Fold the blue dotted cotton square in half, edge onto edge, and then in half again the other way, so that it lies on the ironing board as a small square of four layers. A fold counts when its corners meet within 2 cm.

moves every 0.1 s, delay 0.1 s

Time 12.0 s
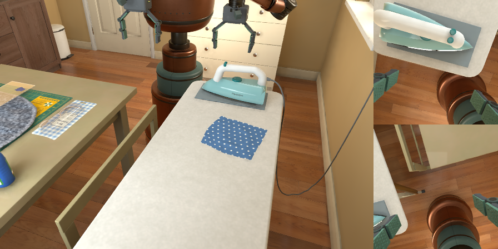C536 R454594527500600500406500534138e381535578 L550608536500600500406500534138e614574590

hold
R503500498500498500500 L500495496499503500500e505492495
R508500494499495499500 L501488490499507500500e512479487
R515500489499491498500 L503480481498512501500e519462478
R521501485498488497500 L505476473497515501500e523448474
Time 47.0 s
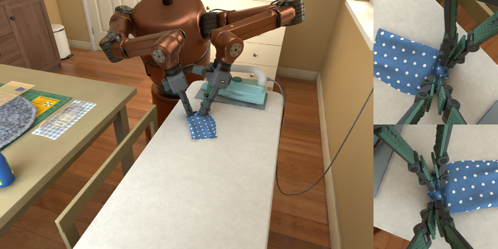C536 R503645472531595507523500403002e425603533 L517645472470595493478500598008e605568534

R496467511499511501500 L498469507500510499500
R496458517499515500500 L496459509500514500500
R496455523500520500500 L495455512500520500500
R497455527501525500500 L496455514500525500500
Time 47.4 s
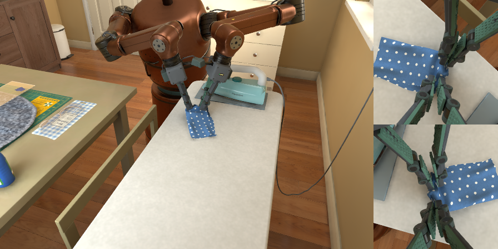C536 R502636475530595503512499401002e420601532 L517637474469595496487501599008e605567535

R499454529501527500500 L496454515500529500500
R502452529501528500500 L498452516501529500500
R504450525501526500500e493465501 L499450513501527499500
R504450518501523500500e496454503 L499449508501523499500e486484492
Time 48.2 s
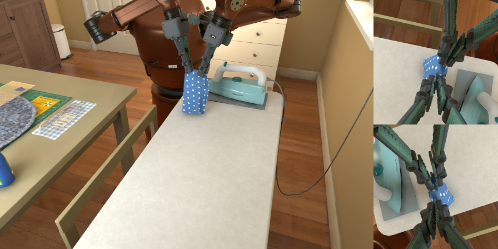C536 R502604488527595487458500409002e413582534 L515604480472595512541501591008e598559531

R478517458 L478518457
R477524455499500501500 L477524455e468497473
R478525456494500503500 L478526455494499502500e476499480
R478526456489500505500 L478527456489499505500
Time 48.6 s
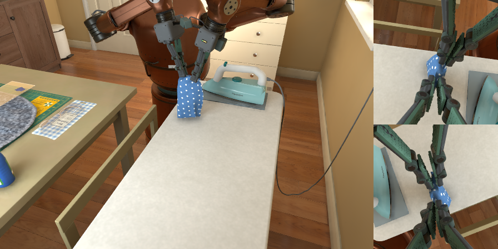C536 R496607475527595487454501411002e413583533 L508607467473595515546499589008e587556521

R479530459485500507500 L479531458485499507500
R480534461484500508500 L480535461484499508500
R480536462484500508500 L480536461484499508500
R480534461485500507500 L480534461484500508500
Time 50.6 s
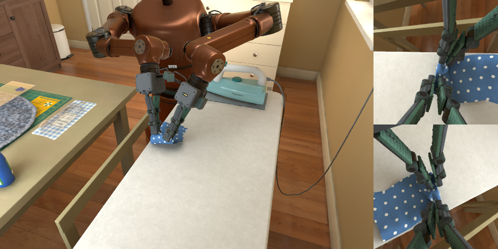C536 R474636432508586449459456420002e412598533 L486636423454585477541544580008e574568507

R517499492 L517499492
R518499491 L518500492
R518500491 L519500491
R517499492 L517500491
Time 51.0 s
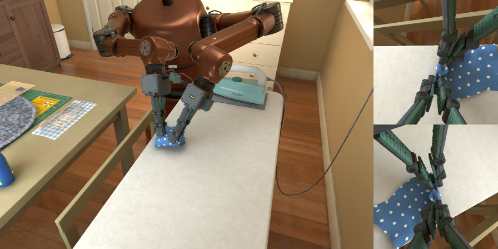C536 R479637429508586449459457420002e420597532 L491636421453585477541544580008e575568507

R514499493 L514499493
R512499495 L511499495
R509499497 L508499496
R505499498 L505499498
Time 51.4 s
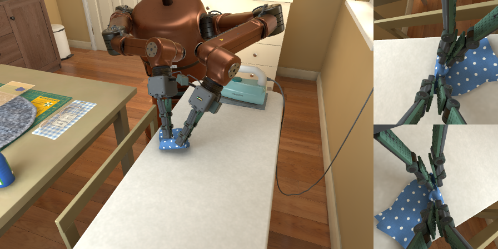C536 R484637427508586449459457420002e429596533 L497637418453585477541544580008e576570508

hold
R499499500
hold
hold
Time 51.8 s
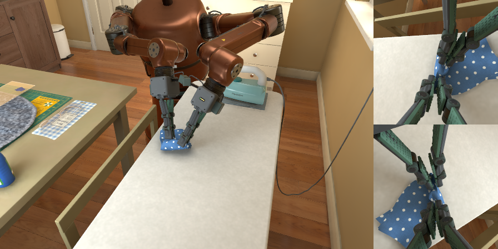C536 R486637426508586449459456420002e431595533 L498637417453585477541544580008e577570508

R496499502501496499500 L498499504501496499500
R493499504502492499500 L496499508502492499500
R489499506503487499500 L493499512503487499500
R488499508503485498500 L492499514503485499500e502489505
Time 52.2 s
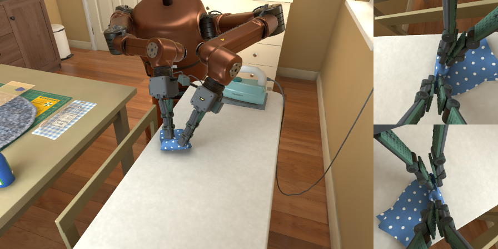C536 R485637426510586450461457418002e429595533 L498637418455586476538543582008e577569508

R488498508504483498500 L492499515504483499500e499485505
R488498508504482498500 L491498516504482499500e499486505
R488499507504482499500 L491498516504483499500
R489499506504484500500 L492499515504485499500
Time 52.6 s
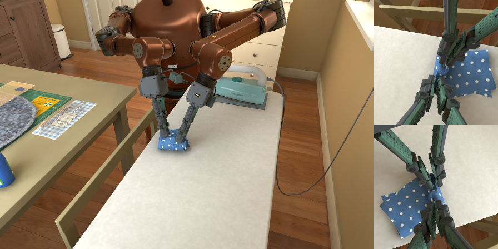C536 R481636429521588457477461411002e421596532 L495636423461588472522539589008e577565510

R491499505503487500500 L493499512503487499500
R493498505503490500500 L495500510503490499500
R495499503502494500500 L496499506502493500500
L498499503501497500500
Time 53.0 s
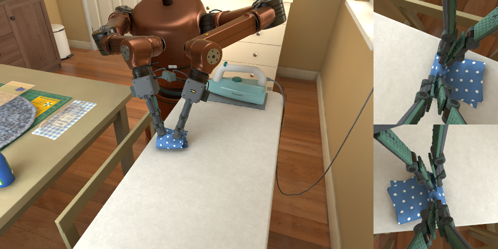C536 R478636431528589465493465406002e418595532 L492636427467589469507535593008e576563511

R500499501
hold
hold
hold
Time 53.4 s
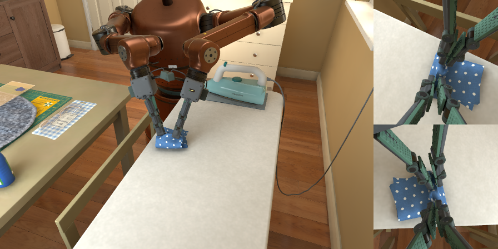C536 R477636431529590466494466406002e419595532 L492636428468589469505534594008e576563511

R499500503500498500500 L500500504501499500500
R499500506501497500500 L500500508503498500500
R498500509502496500500 L499499512504496500500
R498501510503495500500 L498499514506495500500
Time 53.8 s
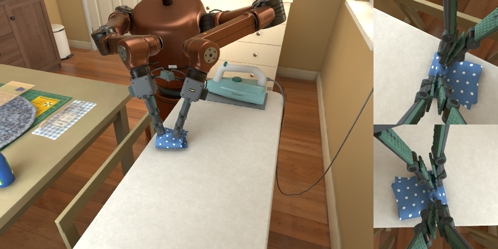C536 R477636432529590467496467406002e418595532 L492637429468590470504533594008e577562511

R498502512504494500500 L498500515507494500500
R497504513505493500500 L498502516508494501500
R497507513506492500500 L498504515509493501500
R498510512506491500500 L499505515510492501500
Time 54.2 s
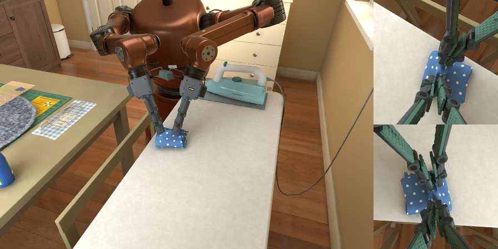C536 R476638436531591473502471404002e416596532 L491637434469592475497525597008e576562511

R502512510505491500500 L501507512509492500500
R504513507504493501500 L504509509508493500500
R506511505503496501500 L507509505505496500500
R508509503 L508508503
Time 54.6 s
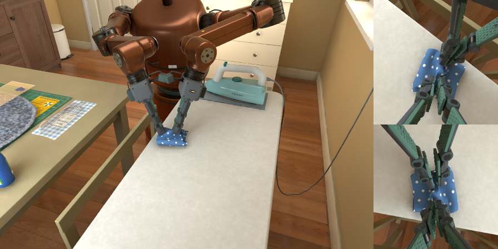C536 R477642439534592482512477403002e419596532 L492640438471594482488515598008e576562510

R507507501 L509506502e505500503
R506506500 L507505501e504499503
hold
hold
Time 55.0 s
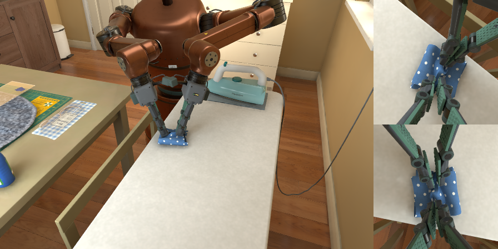C536 R480644439533593483513478403002e423596532 L495642438471594483488514598008e577562511

L501500500
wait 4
L501500501
hold
hold
hold
R500500500500500500510 L501499501500500500510
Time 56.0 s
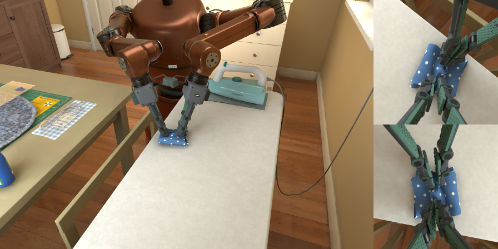C536 R480644439533593483512478403002e423596532 L495642438471594483488514598008e577562511

L501499501500500500507
hold
L499499500
R500500502 L499499500
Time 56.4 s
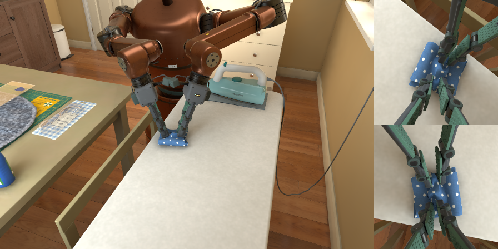C536 R480644439533593483512478403012e423596532 L496642438471594483488514598015e578562511

R500498503 L499499502
R500496505500500500509 L499498504500500500510
R500495507 L499498506
R500495508500500500518 L499498507500500500517
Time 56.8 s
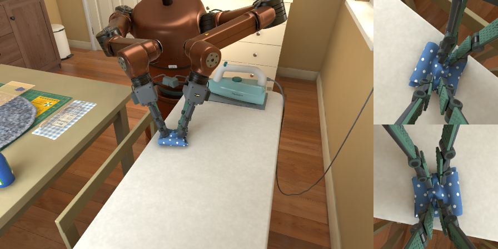C536 R480644439533593483512478403013e422597532 L495642438471594483488514598015e578562511

R499496508 L499499507
R498496508500500500513 L499499507500500500512
R499495508 L499497506
R499492507e489496500 L499494506
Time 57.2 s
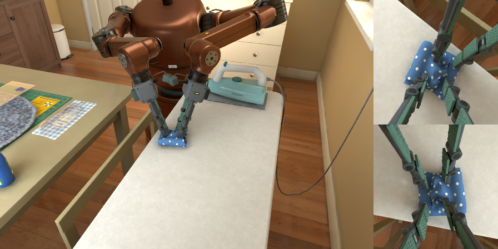C536 R479643442533593483512477403034e418598532 L495642441471594483488514598036e579562512

R498488506502502500500 L500489504502502500500
R497485504504505500500 L500485502503505500500
R496484503506508500500 L501484500506508500500
R495486503508511500500 L501486499507511500500
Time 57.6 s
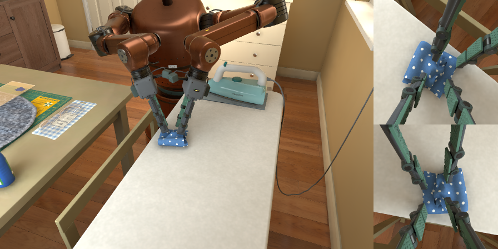C536 R479639444533593483510479403040e415596532 L495639442470594485490512599040e579562513

R494489504510513500500 L502490499509513500500
R493493504510513500500 L501492499509514500500
R495496503508510500500 L501496500507510500500
R497498502
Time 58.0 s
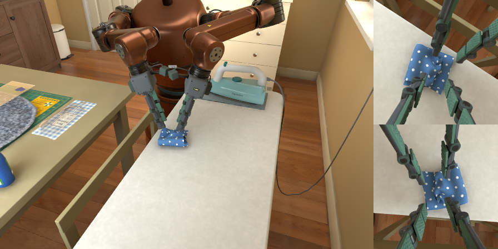C536 R477635445531595489495490401040e421591532 L496635441469595500505502600040e574563509

hold
hold
L500499500
hold
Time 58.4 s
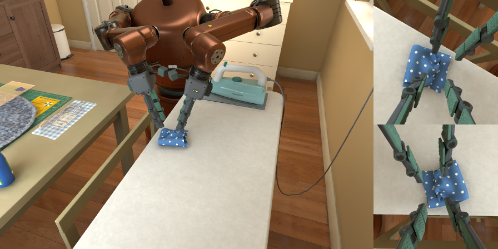C536 R476635445530595491492493401040e422590532 L496635441469595503508500600040e573563508

R499501502500500500486
R497504505
R495508508500500500473
R495512509
R497515508500500500479
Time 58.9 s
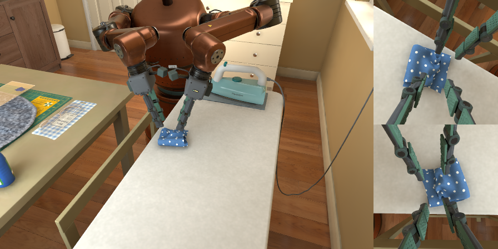C536 R476636446530595491492493401028e419592532 L496635441469595502508500600040e573563508

R499515505
R501515503 Le499497501
R503512501
R504509501
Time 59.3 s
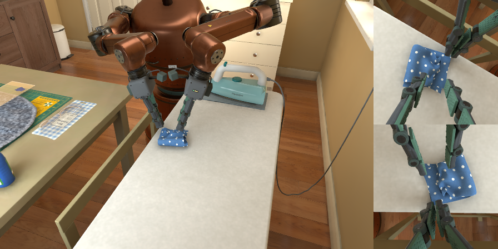C536 R475642448530595491492493401004e414596532 L496635441469595502508500600040e573563508

R506505500
R507502500
R508501500
R509500500
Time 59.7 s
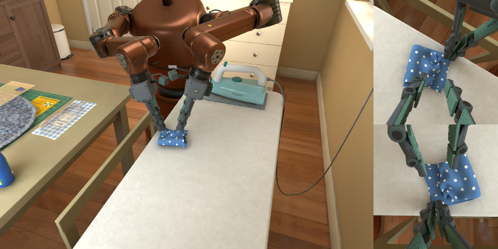C536 R477644448530595491492493401004e415598532 L496635441469595502508500600040e573562509

R509500500
R507499500
R505499500
R504499501
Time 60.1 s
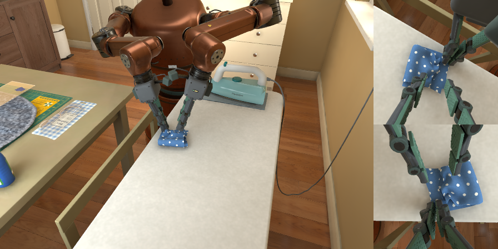C536 R480644448530595491492493401004e418598532 L496635441469595502508500600040e573562509

hold
hold
hold
hold
hold
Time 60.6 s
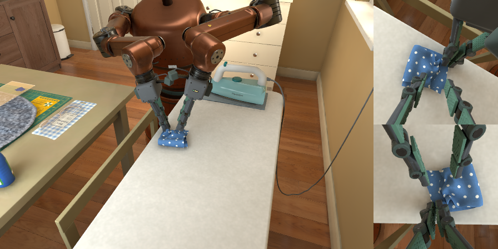C536 R481644448530595491492493401004e419597532 L496635441469595502508500600040e573562509

R499495500 L502499499500500501500
R499490500 L505499496500500502504
R499485500 L508499494500500504500
R498482500499500500500 L509500493500500505508
R498481499498500500500 L509502492501500507500
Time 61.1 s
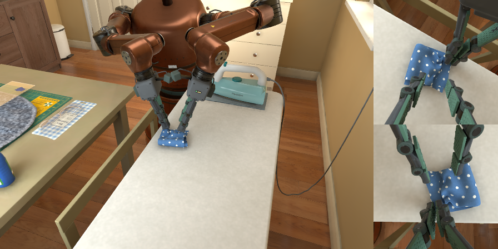C536 R480641448530595491492493401004e419596532 L497635440467594503508500600045e573563509

R497481497497500500515 L509505492501500508506
R497484494495500501500 L508509492501500510500
R497487491494500501524 L506513494500500511500
R498491489494500500500e499492500 L503515496500500510500
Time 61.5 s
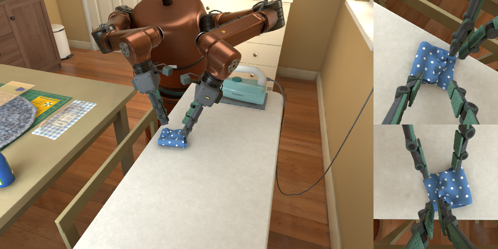C536 R479636446530595487492489401014e418593532 L500637437458591504508500600054e576566509

R498495488495500500516e502493500 L501515498500500507500
R498498488496500500500 L500513500500500504500
R499500490497500500500 L499511500
L499507500
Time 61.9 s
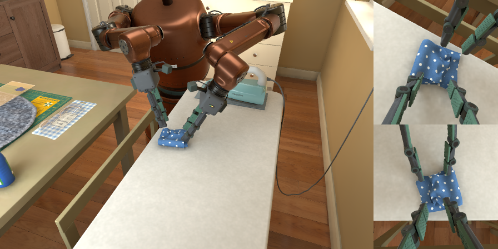C536 R479634442529594482492484402034e419591532 L501642436451587504508500600054e579570509

hold
R500499500
hold
L500500501
hold
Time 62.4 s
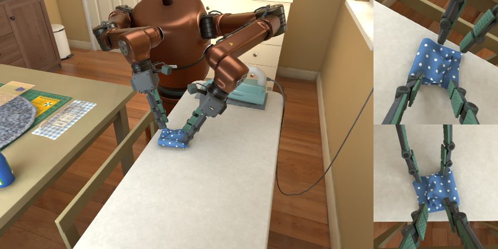C536 R479634441529594481492482402034e420591532 L501644436450587504508500600054e579570509

hold
hold
R500499501
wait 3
L500501501
L500502501
L500503501
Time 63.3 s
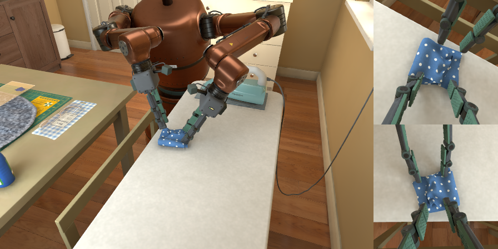C536 R479634441529594481492483402034e420591532 L501644436450587504508500600054e579571509

L499502500
L500503500
hold
hold
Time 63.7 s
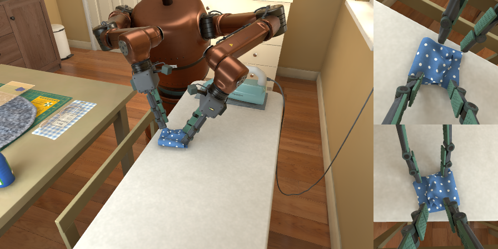C536 R479634441529594481492482402034e420591532 L501644436450587504508501600054e579571509

hold
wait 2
L500502502500500500503
L499503502500499500500
L499502502500499500505
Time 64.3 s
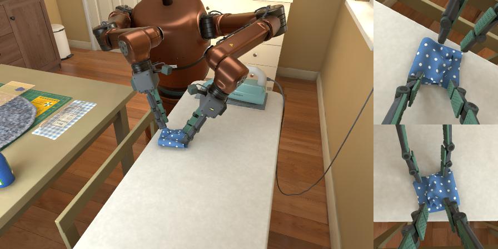C536 R479634441529594481492482402034e420591532 L501644436450586503508501600056e579571509

L499502502500498499500
L499502503501498499503
L499502504501497500500
L499502504501497500500
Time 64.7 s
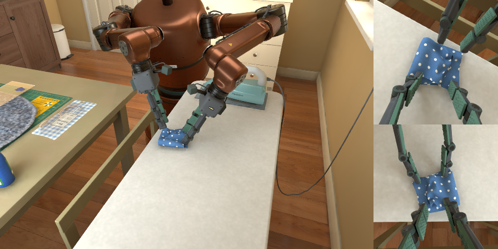C536 R479634441529594481492482402034e420591532 L500645437450587502506501600062e580571510

L499502503500497500500
L499503503500498500504
hold
L500502502501499500500
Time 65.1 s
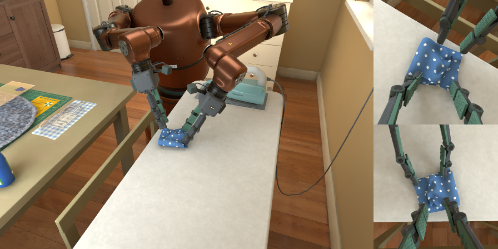C536 R479634441529594481492482402034e420591532 L500645437450587500503502600066e581570511

hold
hold
hold
L500498501
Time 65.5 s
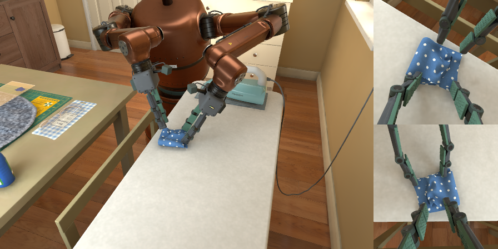C536 R479634441529594481492482402034e420591532 L500645438450586500502501600066e582570511

R501500500 L501494501
R501500499 L501489500500500499500
R501499499499500499503 L501485500500500498495
R501499499499500499503 L500483499500501494497
